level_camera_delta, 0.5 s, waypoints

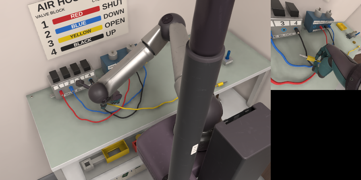R -156 917 751, -20 98 3, 45 6 89, 0, tips 17 35 107, 19 54 108, 7 45 63, -10 43 56, -22 42 51. Base. Camera 964, -2 74 67, 100 3 0

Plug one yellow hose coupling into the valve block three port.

R430500532495548500500t501506498i501495498m500500501r500500500l501500500
